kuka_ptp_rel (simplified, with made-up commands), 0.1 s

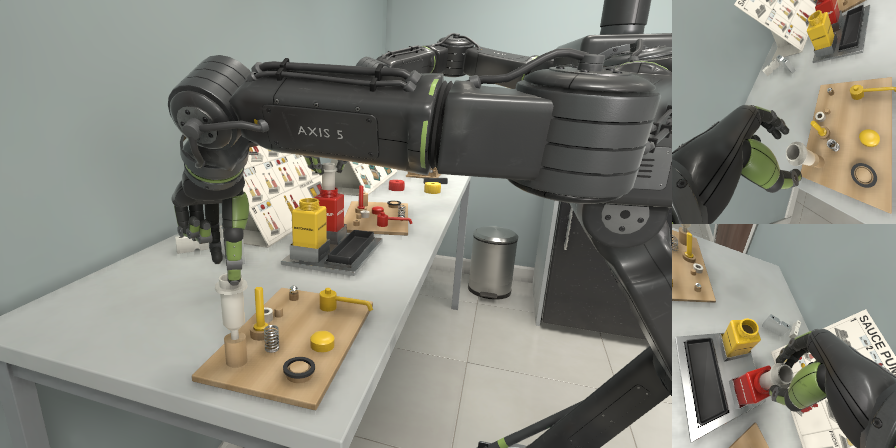R joints 106 35 -107 99 83 -46 30, 537 -62 179, 2 0 -100, 77 64 1, 31, tips 15 23 124, 24 69 125, 6 70 125, -10 43 56, -22 42 51. L joints 79 71 -74 74 114 -70 -52, 510 431 153, 0 0 -100, -63 77 0, 56, tips 15 -12 124, 23 -82 125, 6 -83 125, -10 -40 66, -22 -39 60. Torso joints 453. Base. Camera 232 896 372, 27 -91 -31, -96 -29 0

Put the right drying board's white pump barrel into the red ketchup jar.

R: PTP_REL {A1 -0.20, A2 -0.34, A3 -1.53, A4 -0.04, A5 -0.91, A6 1.54, A7 0.83}
R: GRIP(16.5)
L: PTP_REL {A1 -0.50, A2 -0.04, A3 -0.12, A4 -0.09, A5 0.13, A6 0.52, A7 -0.36}
L: GRIP(55.3)
SET_torso({t1 1.0})
